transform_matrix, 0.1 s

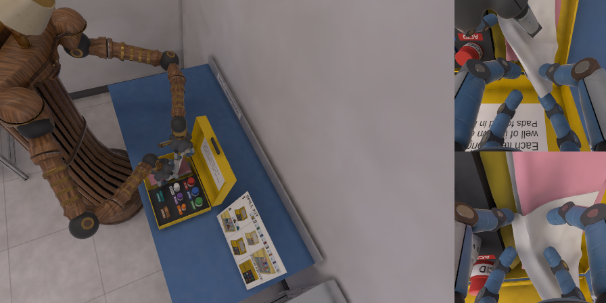R 568 -159 873, 23 20 -95, 28 93 26, 68, tips 0 -44 179, 44 0 179, 0 44 178, -44 0 179. L 639 -71 1009, 3 2 -100, -95 30 -3, 41, tips 0 30 179, 31 0 179, 0 -30 179, -31 0 179. Base. Camera 793 -830 2392, 6 50 -86, 99 7 11
right matrix: -0.934 0.277 0.227 0.568 0.323 0.925 0.198 -0.159 -0.156 0.258 -0.953 0.873; gripper: 0.068; thumb: 0.000 -0.044 0.179; index: 0.044 0.000 0.179; middle: 0.000 0.044 0.178; ring: -0.044 0.000 0.179
left matrix: -0.302 -0.953 0.034 0.639 -0.953 0.303 0.019 -0.071 -0.028 -0.027 -0.999 1.009; gripper: 0.041; thumb: 0.000 0.030 0.179; index: 0.031 0.000 0.179; middle: 0.000 -0.030 0.179; ring: -0.031 0.000 0.179
base: 0.000 0.000 0.000

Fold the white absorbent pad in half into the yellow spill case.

right matrix: -0.934 0.277 0.227 0.568 0.323 0.926 0.198 -0.157 -0.155 0.258 -0.954 0.869; thumb: 0.000 -0.043 0.179; index: 0.043 0.000 0.179; middle: 0.000 0.043 0.178; ring: -0.043 0.000 0.179
left thumb: 0.000 0.031 0.179; index: 0.030 0.000 0.179; ring: -0.030 0.000 0.179
